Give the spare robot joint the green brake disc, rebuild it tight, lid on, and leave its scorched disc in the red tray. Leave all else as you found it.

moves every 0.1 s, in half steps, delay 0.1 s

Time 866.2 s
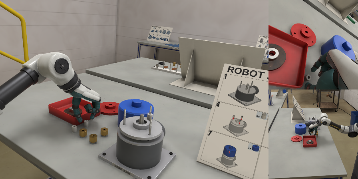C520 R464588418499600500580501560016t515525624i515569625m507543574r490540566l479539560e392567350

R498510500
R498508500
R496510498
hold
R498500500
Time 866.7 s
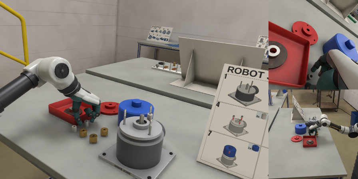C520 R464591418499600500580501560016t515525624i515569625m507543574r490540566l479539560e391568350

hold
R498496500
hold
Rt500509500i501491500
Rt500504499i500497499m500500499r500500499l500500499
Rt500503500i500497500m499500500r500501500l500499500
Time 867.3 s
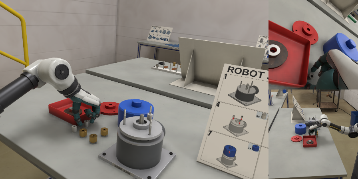C520 R464591418499600500580501560014t515526624i515567625m507543574r490540566l479539560e390568350

Rt500503500i500497500r500500501
Rt500502501i500498501r500500501
Rt500503500i500496500
hold
Rt500506498i500493498m501500498r500500498l500501498
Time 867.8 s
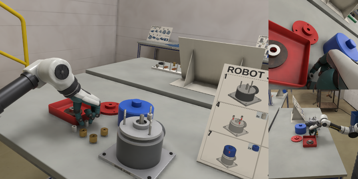C520 R464591418499600500580501560006t515532624i516562626m506543574r490540566l479539560e390568350

Rt500501500i500498500m501500500r500500499l500501500
Rt500505499i501495499m500500499r500500498l500501499
Rt500507498i501493498m500500497r500500497l500500497
Rl501500497
Rt501508498i501492498m500500497r500500497
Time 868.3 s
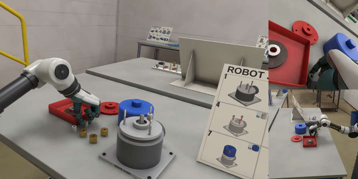C520 R464591418499600500580501560003t515534624i516559625m506543573r490540564l479540558e390568350

Rm500500497r500500497l501501498
Rm500500497l500500498
Rm500500497r500500497l500500498
Rt501506498i501495498m500500497r500501497l500500498
Rt501505499i501496499
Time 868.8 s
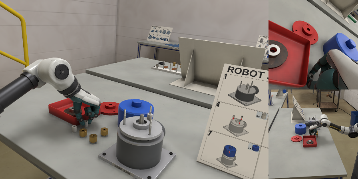C520 R464591418500600500580501560002t515534624i516558625m506543568r490540560l479540554e390568350

Rt501503499i500497499m500501499r499502500l500501499
Rt501505499i500495498m500501501l500501501
Rt501506499m500501500
Rt501507498i501494498l501500500
Rt501508498i501493498m500500499r500500499l500500499
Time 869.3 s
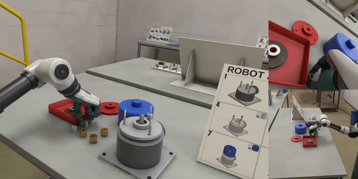C520 R464591418499600500580501560003t515534624i516559625m507544566r490542559l479541554e390568350

Rt501509498i501492498m500500498r500501498l500500498
Rt501508498r500501498
R498492500m500500498r500501498l500501498
R498476500t501506498i501494498l500501499
R500454498t501504499i501495499m500500501r500500501l501500501
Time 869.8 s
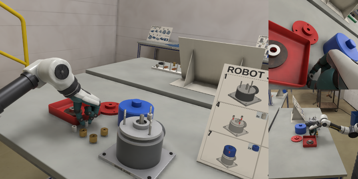C520 R464591418499600500580501560003t515534624i516559625m507545564r490543557l478541552e390568350

R503430494500498500500t500503499i500496499m500500502r500499502l501499502
R509420487i500497499m500499503r500499503l501499503
R520422476500496500500t500502499i500497499m500499504r500499503l500499503
R531432465500494500500i500498499r500499503
R537438454500492500500m500500503l500499502
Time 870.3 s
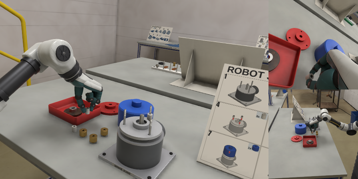C520 R467576416500600500579501562003t515534624i516559626m507544567r490542560l479541554e398563348

R539440450500492500500t500504499i500496499r500499502
R539440450500492500500t500508498i501492498m499500500r500500499l501500500
R539442452500492500500t501509498m500500497r500501498l501501498
R541440454502492500500i501491497r500500497
R541440454502492500500t501507498i501493497m500500497r500501497l500501498
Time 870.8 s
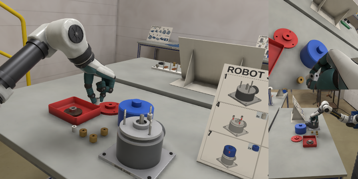C520 R477562404500600499574501567002t515534624i516559626m506544568r490541561l479540555e410550335

R541446452500490500500t501505499i501495498m500501498l500501498
R543456445500488500500t501504499i501496499m500501499r500501499l500500499
R544468441500488500500t501506499i501494499m500500501r500500501l500499501
R544474439500486500500t501508498i501492498m499500500r499500500l500499500
R542478443500486500500t501507498i501493498m500500499r500500499l500500499
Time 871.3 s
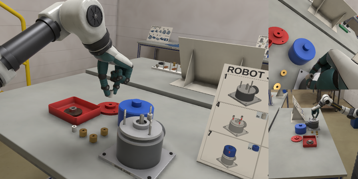C520 R488551391499600500568501573003t515534624i516559626m507544566r490542558l479541553e417534323

R537482450502488498500t500505498i500495498m500500499r500500499l500501499
R528498463502492498500t500504499i500496499m500500501r500500501l501500501
R517512474500496498500t500503499i500497499m500500502
R505512487m500499503r500499503l501499502
R500502496t500502499i500497499m500499503l500499502
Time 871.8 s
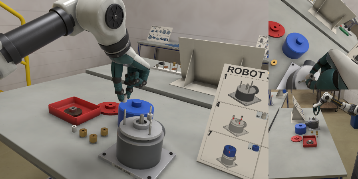C520 R497550380500600500561500579003t515534624i516559626m506544566r490542559l479540553e419527319

Ri500498499m500500503r500499502
Rr500500502l500500502
Rt501506499i501494499m500500501r500500501
Rt501508498i501491498m500500498r500501498l500501499
Rt501509498m500500497l500501498
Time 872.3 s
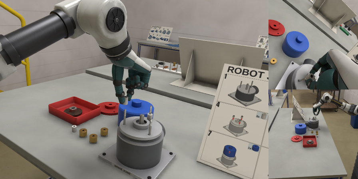C520 R497551379500600500561500579003t515534624i516559625m507544570r490541562l479540556e419527319

R496498500t501508498m500500497r500500497
R498502502t501506499i501494498m500500497r500501497l500501498
R500504504t501505499i501495498m500500499r500500499l500500499
R502506504t501504499i501496499r500500501
R500506502t500504499i500497499m500500502l501499501
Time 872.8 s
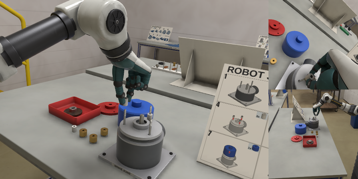C520 R498552380500600500561500579003t515534625i516558626m507544566r490542558l478541553e419528320

R498508500t500503499i500498499m500500503r500499502l501499502
R498504500m500500503r500499502l501499502
Rm500500503r500499502l500500502
Rr500500502l500500502
Rt501506498i501493498l500500501
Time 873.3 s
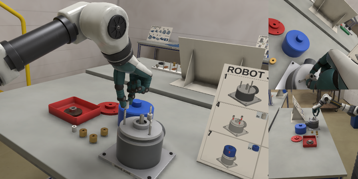C520 R498554380500600500561500579003t515534624i516559625m507544569r490541561l479540556e419530321

Rt501509498i502491498m500500498r500501498l500500498
R496498498i502491497m500500497
Ri501491497r500500497
R496500500t500507498i500493498m500500497r500501497l500501498
R496500500t500506499i500495499
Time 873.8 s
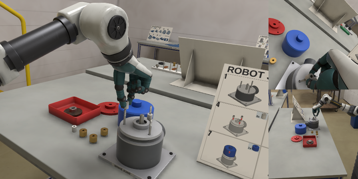C520 R498554380500600500561500579002t515534625i516558625m507544568r490541560l479540554e419529321

R496502500t501505499i501496499r500501500
R496500498t501504499i501496499m500500501r500500502l501500501
Rt501503499i501497499m500500502r500499502l501499502
R498500498i500497499m499500503r500499502l500499503
Rt500502499m499500503r500499502
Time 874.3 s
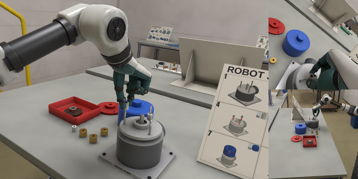C520 R498555380500600500561500579003t515534625i516559626m507544567r490542560l479540554e419530320

R498500500i500497499r500499502l500500502
R496498500m500500502r500500502
R496500500i500498500
Rm500500502l500500501
R498500500i500497499m500500501
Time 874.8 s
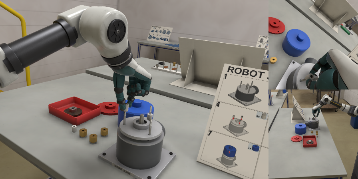C520 R498556380500600500561500579004t515533624i516559626m506544570r490541563l479540557e419530320

R496500500
R496500500
R496500500i500498500
hold
Rt501504499i501497499
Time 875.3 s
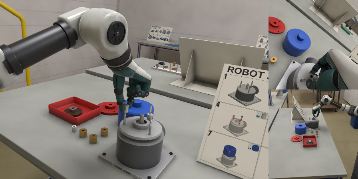C520 R498557380500600500561500579004t515533624i516559626m506544572r490541563l479540557e418530320

hold
Rt500503500i500498499
hold
R496498500
R496502500t501504499
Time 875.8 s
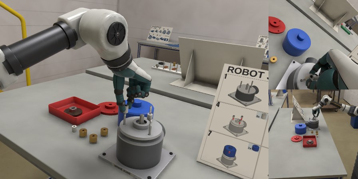C520 R498557380500600500561500579004t515533625i516559625m506544572r490541563l479540557e418530320

R498504500
R498506500t501503499
R498506500
R496508500r500500501
R496506500
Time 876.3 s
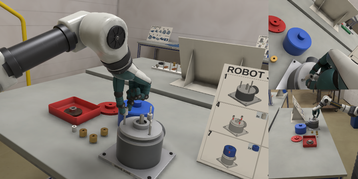C520 R498559380500600500561500579004t516533625i516559625m506544572r490541563l479540557e418531320

R496506500
R496506500
R498506500t500503499
R498506500m500500501
R498508500i500499500
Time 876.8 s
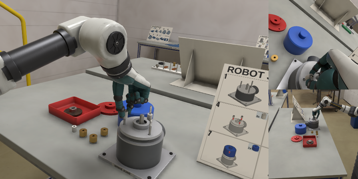C520 R498561380500600500561500579004t516533625i516559625m506544572r490541564l479540557e418532320

R496508500
R496508500
R498506500
R498506502
R498504502
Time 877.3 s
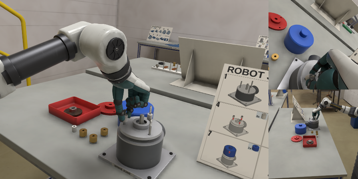C520 R498564380500600500561500579004t515533625i516559626m506544572r490541564l479540557e417533320

R498504502
R498504500
R498506500
R498504500
hold
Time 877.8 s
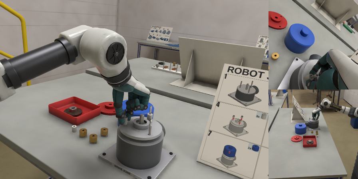C520 R498566380500600500561500579004t515532625i516559626m506544572r490541564l479540557e417534320

hold
Rt500503500
Rt500501500
R496498502t500499500i500501500
Rt500497500i499504500
Rt500495500i499506500
Rt500492499i499509500m500500501r500500501l500500501
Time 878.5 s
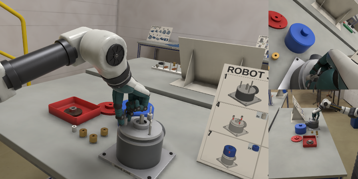C520 R498567380500600500561500579008t515530625i515560626m506544573r490541564l479540557e417534321

Rt500495500
Rt500498500m500500501r500499502l500499502
Rt500501500i500502500
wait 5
R498484498
R498474498
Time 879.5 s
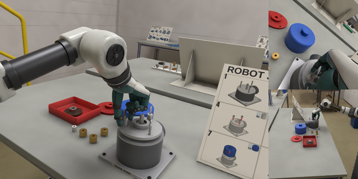C520 R498567380500600500561500579016t515525625i515568626m506544574r490540566l478539560e417534321

R498466498
R496466500
R496466500
R496466500
R498468498
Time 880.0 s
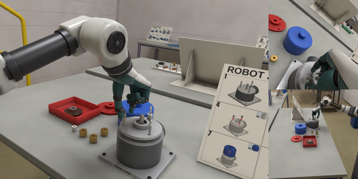C520 R498560380500600500561500579016t515525625i515568626m506544574r490540566l478539560e418532320

R498468500
R498478500
hold
hold
R496498498
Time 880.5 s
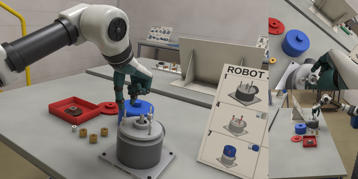C520 R499555380500600500561500579016t515525625i515568626m506544574r490540566l478539560e419530321

hold
hold
R483482512500504500500
R468470525500508500500
R452474541498514500500
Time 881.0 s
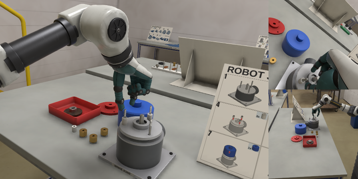C520 R498554381500600500562500579016t515525625i515568626m506544574r490540566l478539560e419530321

R443490552500516500500
R435506557500518500500
R431516553500516500500
R430526547500514502500
R434536539500510502500
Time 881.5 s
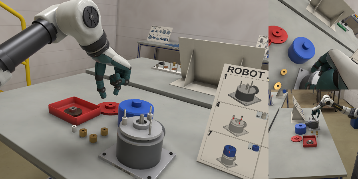C520 R484553393500600500572500570016t515525625i515568626m506544574r490540566l478539560e416537322

R437544535500508500500
R441550530500506500500
R443550530500506500500
R443548530500506500500
R437548533500506500500
